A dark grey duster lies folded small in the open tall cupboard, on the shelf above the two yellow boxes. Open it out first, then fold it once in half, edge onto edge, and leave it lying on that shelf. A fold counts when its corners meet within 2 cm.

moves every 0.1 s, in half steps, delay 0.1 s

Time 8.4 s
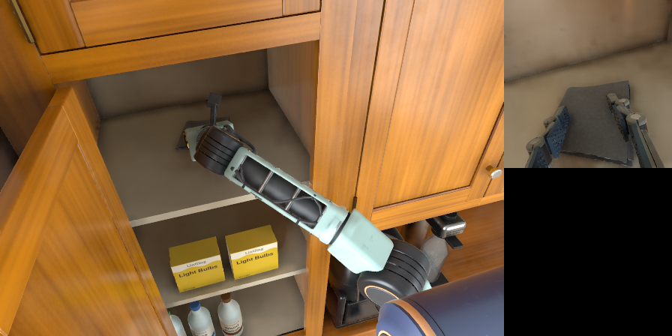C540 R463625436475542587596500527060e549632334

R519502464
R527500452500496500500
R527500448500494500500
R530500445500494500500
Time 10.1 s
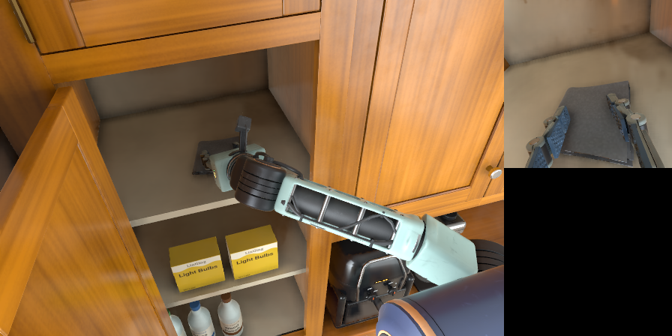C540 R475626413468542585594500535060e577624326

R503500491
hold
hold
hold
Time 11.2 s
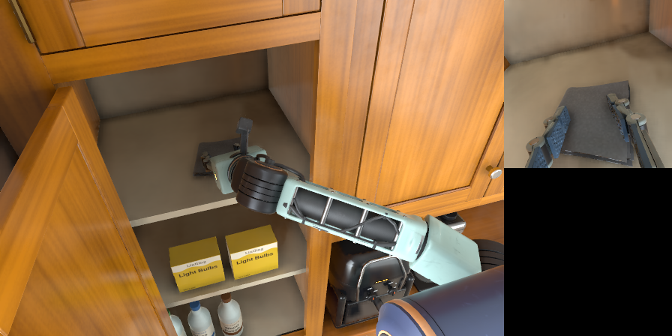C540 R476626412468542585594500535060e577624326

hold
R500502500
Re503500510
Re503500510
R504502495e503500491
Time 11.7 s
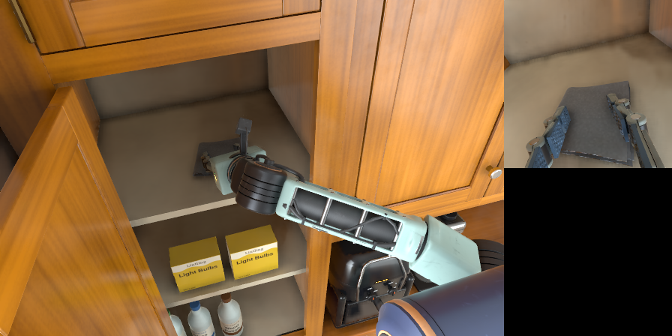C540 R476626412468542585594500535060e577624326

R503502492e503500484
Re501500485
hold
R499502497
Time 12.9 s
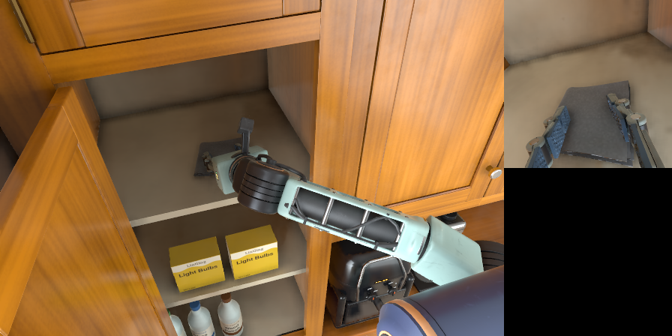C540 R477626412468542585594501535060e578623325

R503460492500502500490
R526458480498510499500
R544464465496518499500
R533478465498514499500
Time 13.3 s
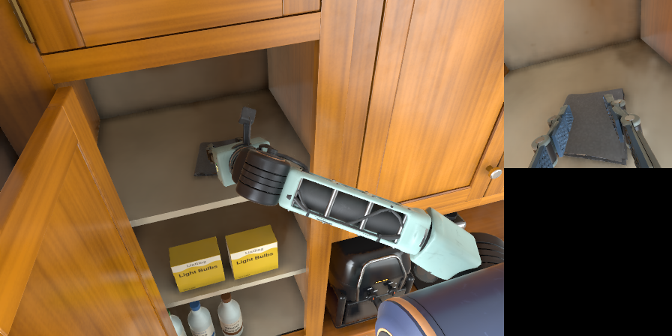C540 R480619409472543586595500530050e577624329

R513492488
Re502500513
R513498492498506499490
R541490468498516499500
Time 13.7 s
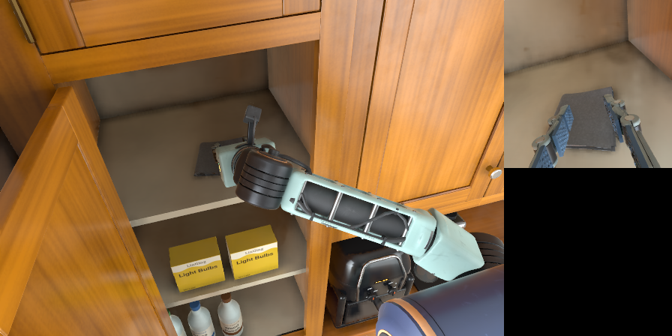C540 R483616406477544587597500526050e577624329

R555484447498522499483
R555486447496524499500
R547486457496520499496
R537492473496516499500
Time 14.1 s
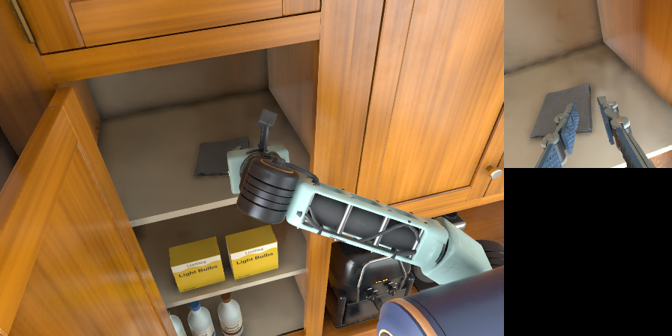C540 R493613396490546588599500511031e577623326

R526494481498510499500
R511500493
R504502499501502498500
hold
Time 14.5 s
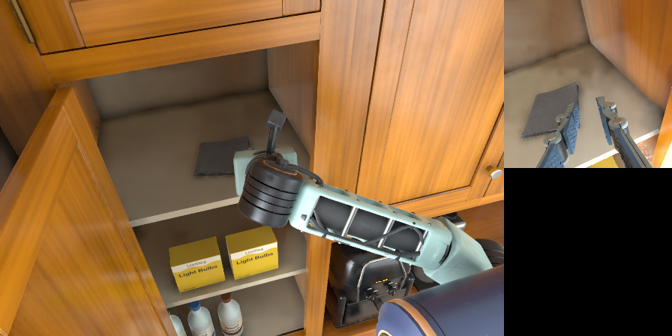C540 R498612394495547588600500505029e577623326

hold
R487504512500500500506
R471506528499500502516
R452514547
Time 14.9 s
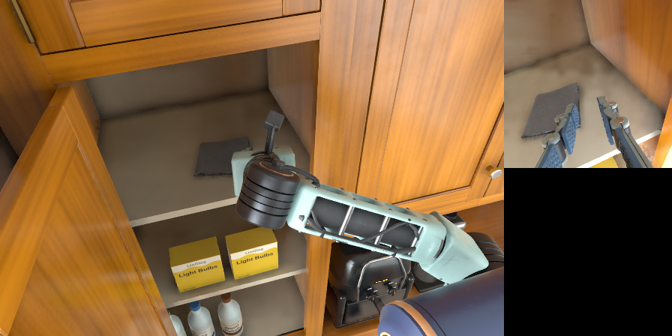C540 R496613394495547588600500506037e576624330

R442518552500498500513
R435520552
R437520552500498500509
R446524545
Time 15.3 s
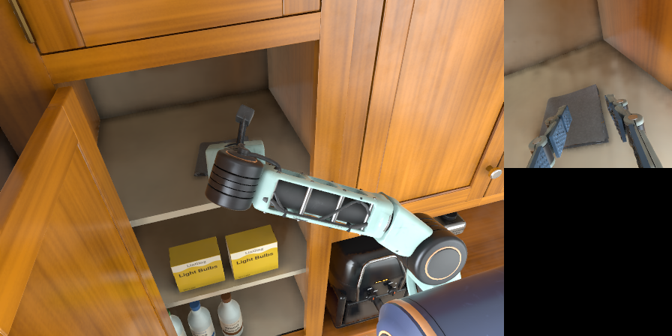C540 R483617406495547588600500506057e564628345

R458524534
R473522522e484514522
R485522514
R494516506
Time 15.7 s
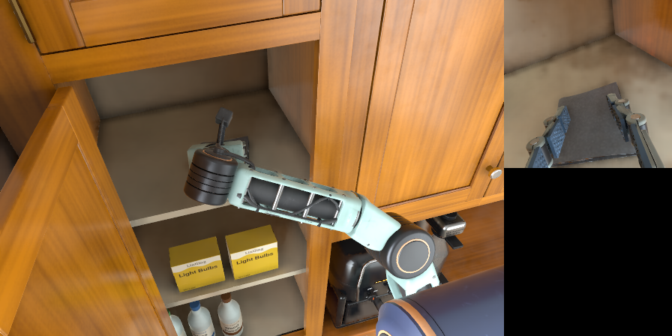C540 R475622412494547588600500507059e556633351

hold
hold
hold
R499500502
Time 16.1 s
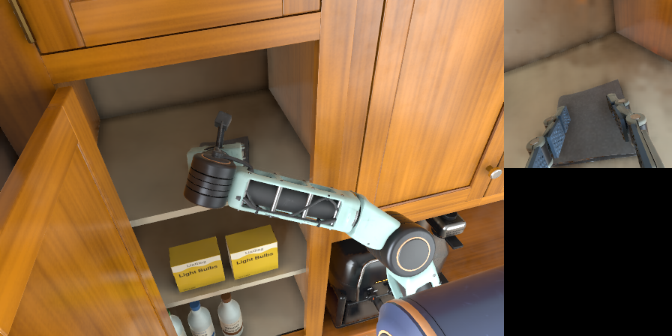C540 R475623412494547588600500507059e556633352

R500504500
R500510500
R500512500
R500512500
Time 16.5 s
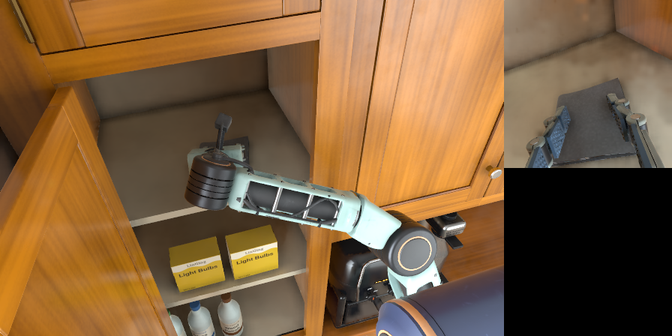C540 R475625412494547588600500507059e557633352

R500510500
R500510500
R500500500
hold
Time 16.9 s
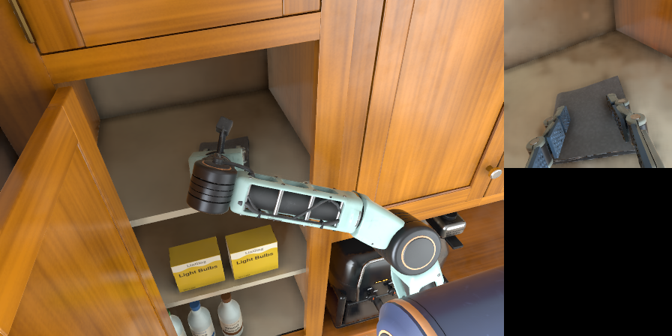C540 R475626412494547588600500507059e558632352

hold
hold
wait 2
R506502489500498500500
R512502479
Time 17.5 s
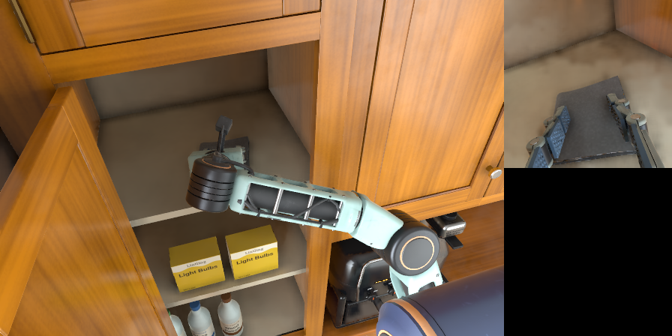C540 R475626412494547588600500507059e558632352

R521500465500496500500
R523500459500494500500
R526500456500494500500
R523500459500494500500
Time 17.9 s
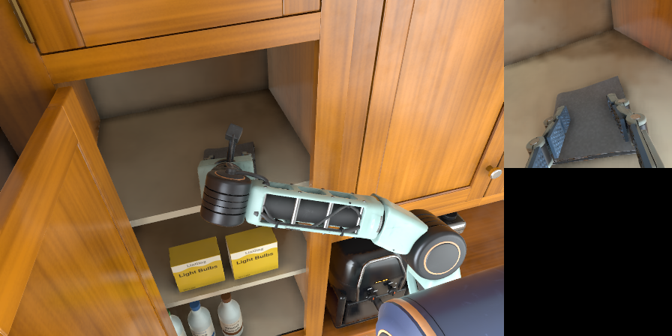C540 R479626405490546588599500511059e566629347

R517502470498496499500e533488473
R511498481498496499500e518494485
R505486491
R506470496498500499490
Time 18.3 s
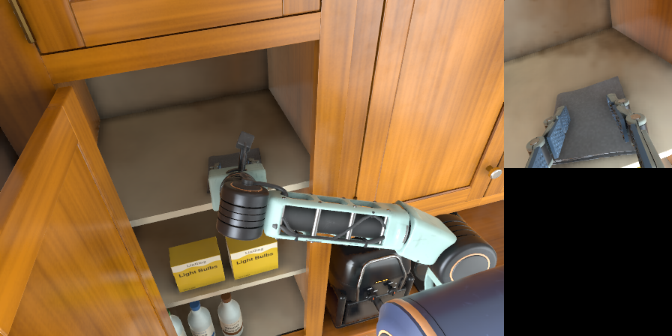C540 R483625399488547588599500514059e573626341

R526458492500504500488
R549456487500508500470
R562460479500510500500
R557470477500510500500
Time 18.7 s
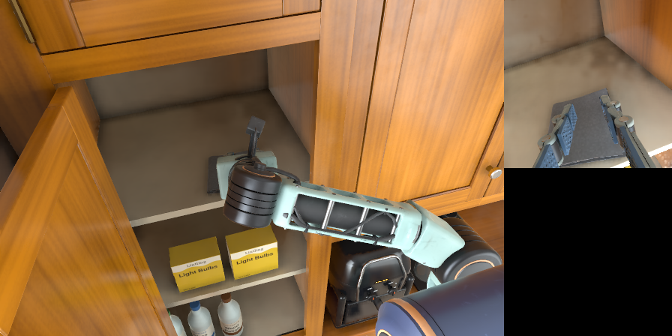C540 R490616397491547588599500511033e574625338

R546480482500510500500e520494462
R525492488500506500500e510496484
hold
hold
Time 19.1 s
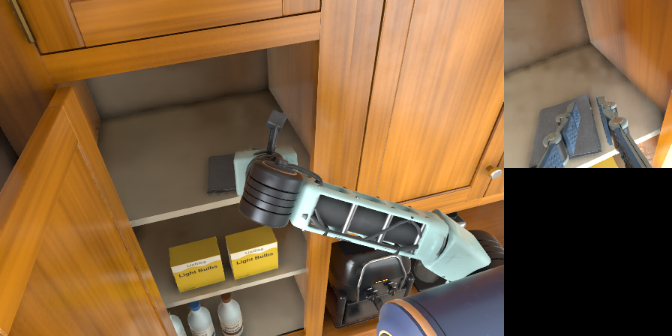C540 R498613394495547588600500506029e578624330

hold
R497512514501500496500
R493524527500500494500
R488532534500500494500
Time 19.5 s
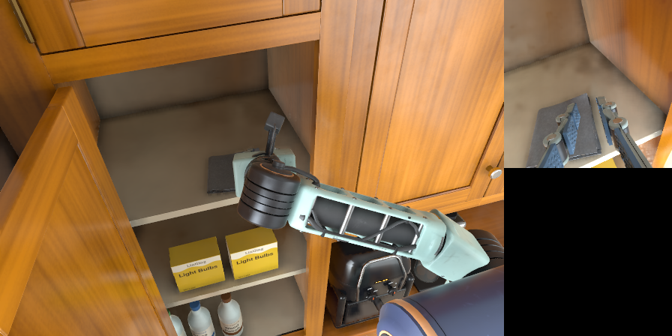C540 R497615396496547588600498505029e578624331

R486536533500498494500
R491532520
R495526509501500498500
R500514500
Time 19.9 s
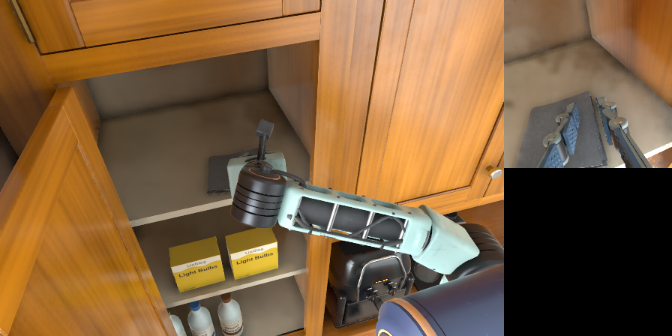C540 R495622401497547588600495506029e578624334

hold
R500500500
hold
hold
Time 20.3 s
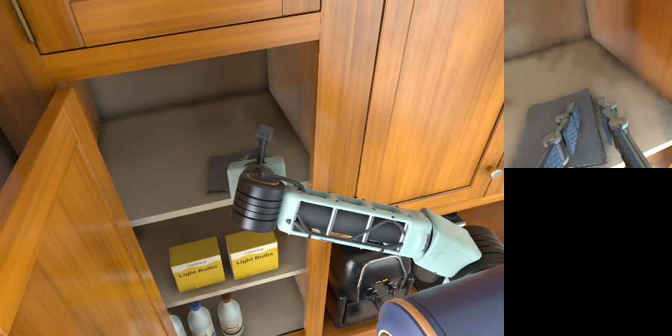C540 R495623401497547588600494506029e578624333

hold
R500504500
R500510500
R500512500
R500512500
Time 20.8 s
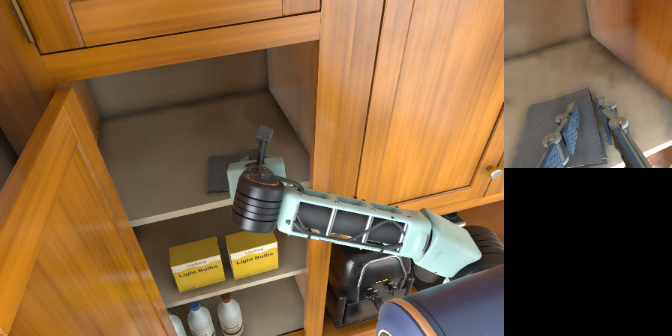C540 R495624401497547588600494506029e578624332

R500512500
R500512500
R500500500
hold
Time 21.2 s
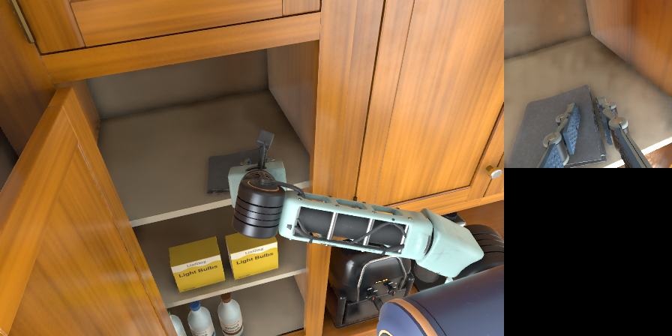C540 R495626401497546589600495506029e579624333

hold
hold
hold
hold
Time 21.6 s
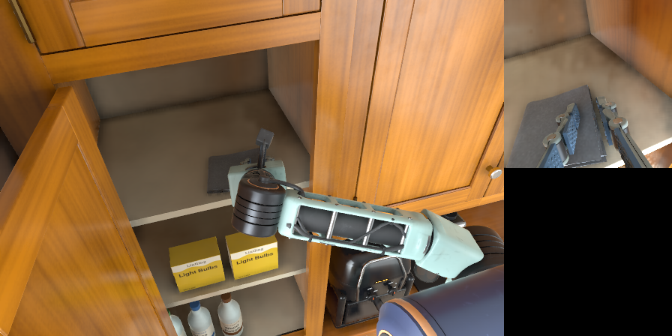C540 R495625401497547588600495506029e579624332

R496502501499500497500e494500500
R491502501499500496492e487500500
R489502500500500494500e487504512
R489502502501500492484
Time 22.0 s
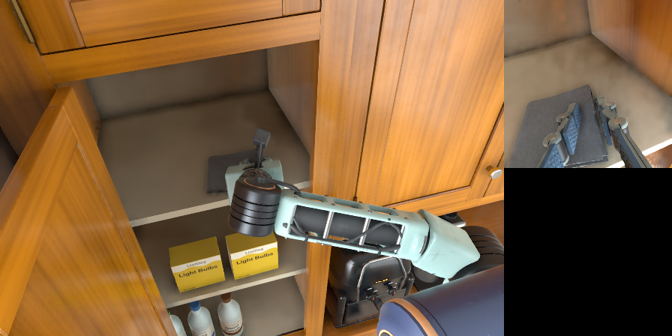C540 R494625401498547588600493506026e578624332

R490502505500500487500
R490502505501500485493
R491502501501500490494
hold
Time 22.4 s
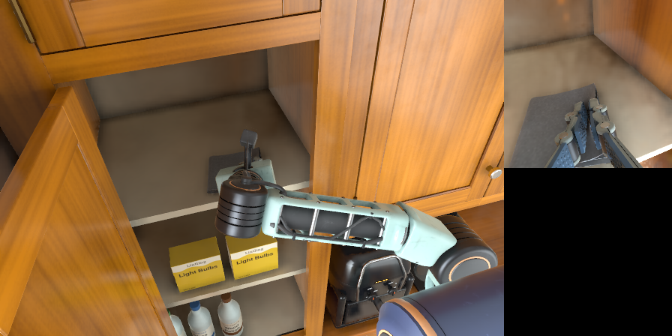C540 R492626401502546589598484506004e573625339

hold
hold
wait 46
R499494502
R497486501
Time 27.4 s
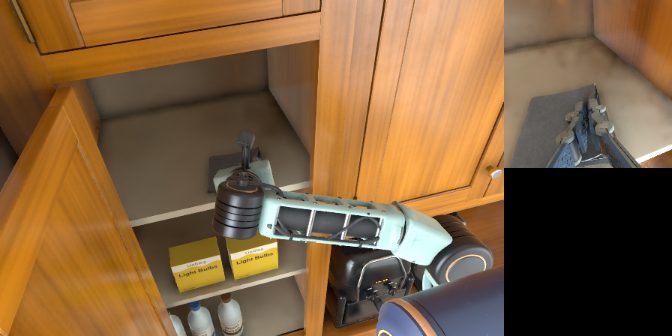C540 R491626401503546589598483506004e572626340

R497478501
R496476499
R498484499
R500494500500500500500
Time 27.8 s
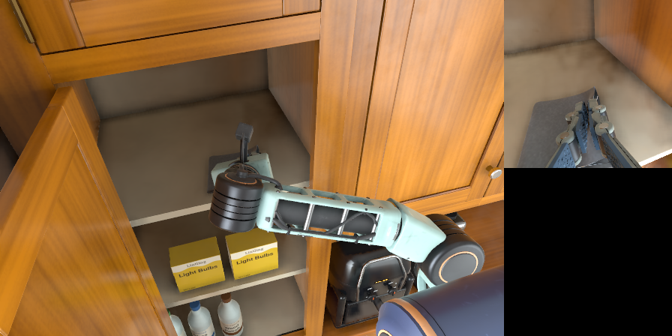C540 R491622401502546589598483506004e569627342

hold
hold
hold
hold
R490484499506494502500
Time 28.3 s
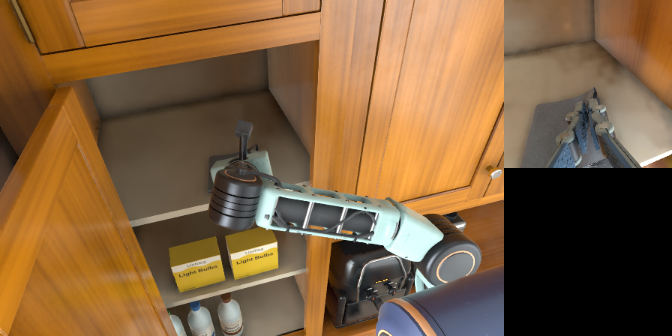C540 R491621401502546589598483506004e568627342

R478464496511486504500
R465448492516480503500
R452442492522474499500
R437450493523470489500e492504506
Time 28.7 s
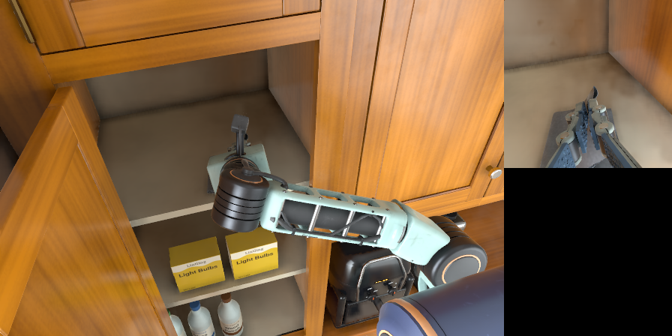C540 R485612400491538592597484516004e569626340

R429460492523470476500e474510519
R420478493521470471500e466512520
R415492494518470468495e466512520
R418508492514472467500e464514519
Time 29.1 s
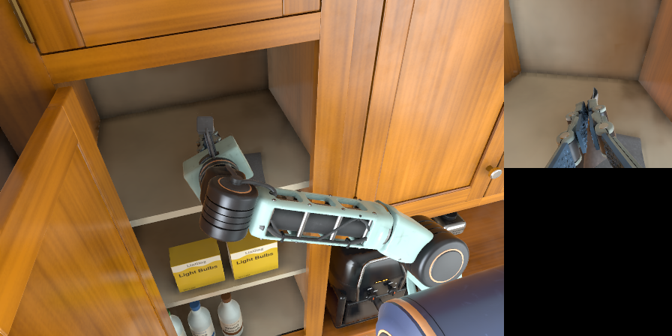C540 R469605398476526593587464533004e564628343

R420522493511474470500e464516519
R424536494506474470500
R429546496504476472500
R444546497500480477500
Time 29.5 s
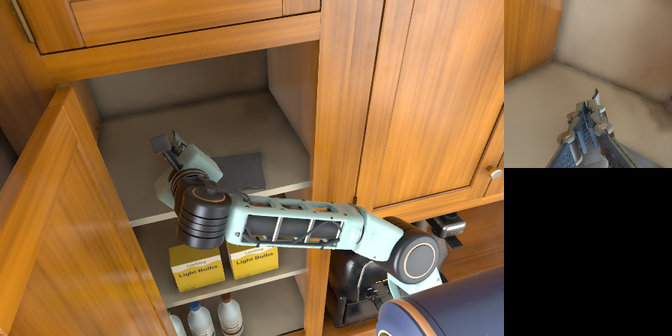C540 R452611397464527589569443545003e556632347

R456544497497482480500
R471536498496486486500
R483528500497492490500
R492514499498496495500
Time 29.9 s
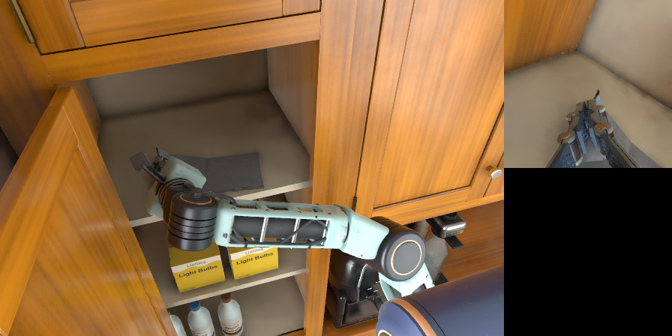C540 R444620396458533585555435552003e552634350

hold
hold
hold
R500500500
R500500500500500500519
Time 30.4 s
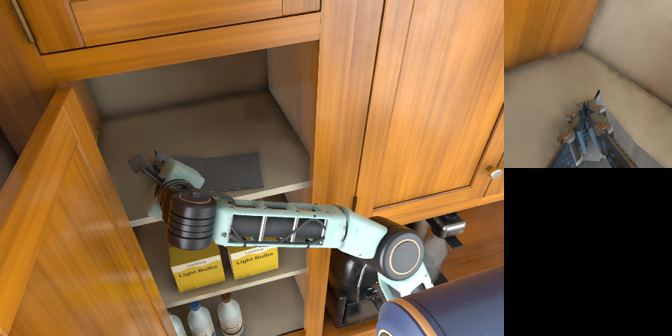C540 R443621396458534584553435554003e551634350

R500494500
R500488500500498500500
R498490499500496500500
R496490501501496503500
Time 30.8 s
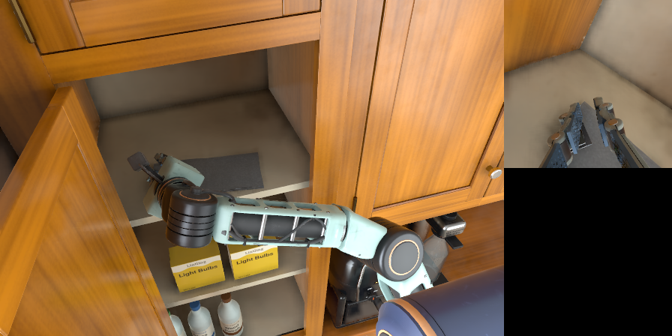C540 R443620396457534583553435554022e551634350

R489494500503494503500
R484498498506490502500e512500513
R482502498506488502500
R484498498505488504500
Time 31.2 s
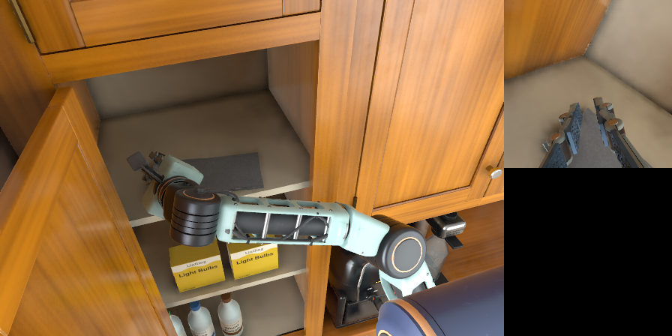C540 R440619396452531582551434555022e553634351

R491482495499496510500
R504464489488502515508
R523464476474500520500
R543474468459494526517
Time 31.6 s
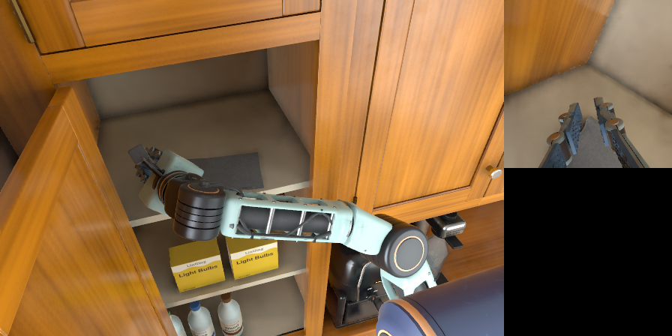C540 R439614394447531579555441560027e553634351

R558486463450490527500e566482511
R556496460449488525511e574486519
R547502463452488521500e569492522
R541502468460490518505e559498525
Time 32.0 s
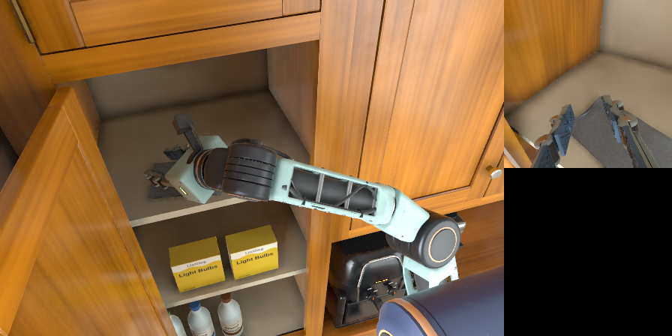C540 R451611386434545561558478579047e566630353

R532502475470492513500
R520502484478494509500
R509502493
R503502497
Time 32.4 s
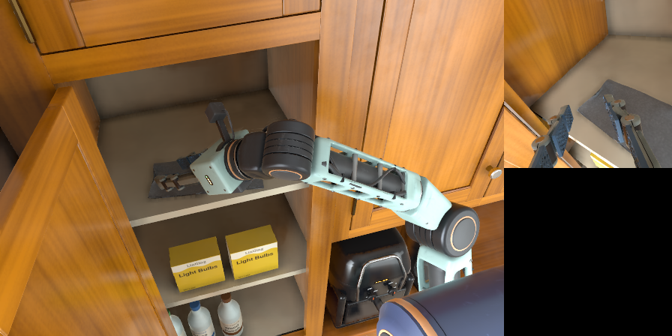C540 R457611381427549547554500584050e576630358

hold
hold
R501500503
hold
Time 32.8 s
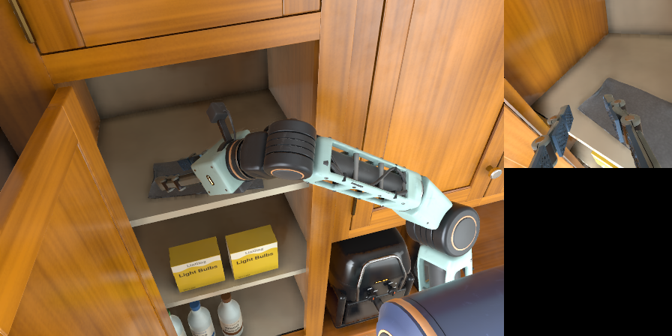C540 R457611381427550547554500584050e577630358

R496508505500500500493
R492524512
R487538519500500500487
R486546523
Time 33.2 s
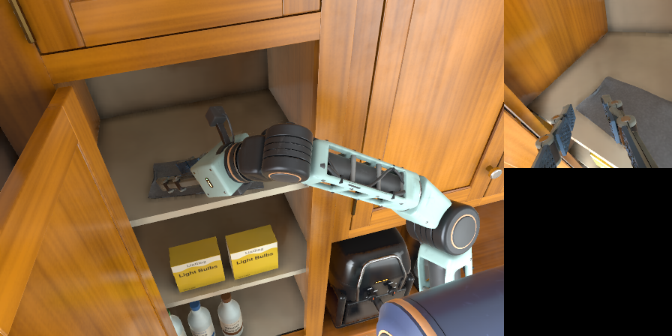C540 R456615383427550547554500584042e577631360

R488544517
R494538511
R499522502
R501508498
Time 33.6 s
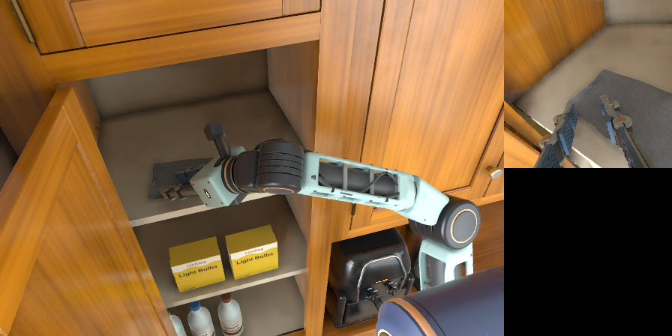C540 R454623386427550547554500584036e580633364

hold
hold
hold
R500502500
R500506500
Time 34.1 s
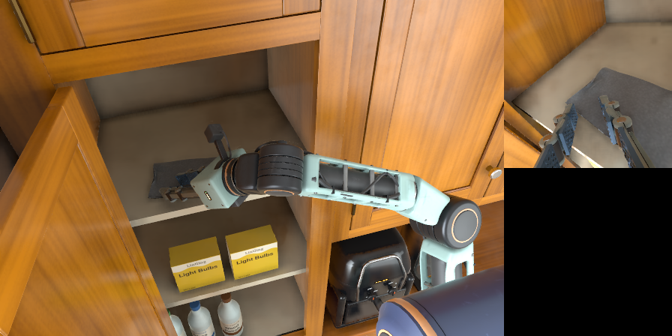C540 R454624386427550547554500584036e581633364

R499510502
R500512500
R500512500
R500512500
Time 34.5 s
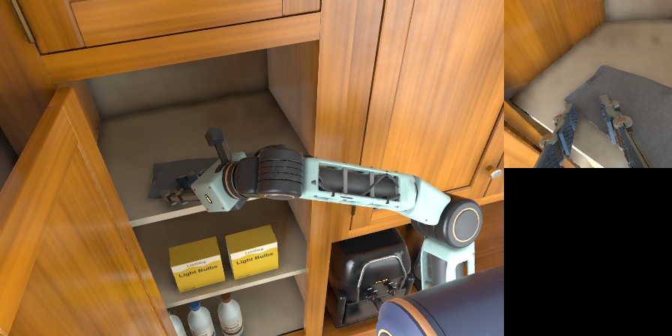C540 R454626386427550547554500584036e581633364

R500500500
hold
hold
R500500500
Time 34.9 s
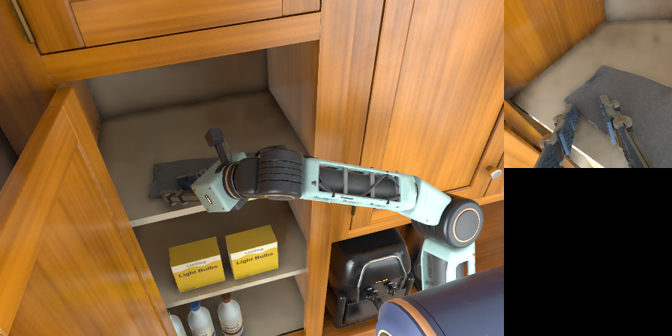C540 R454626386427550547554500584036e582633364

hold
hold
R502502505
R505502510497500501488
R506504513
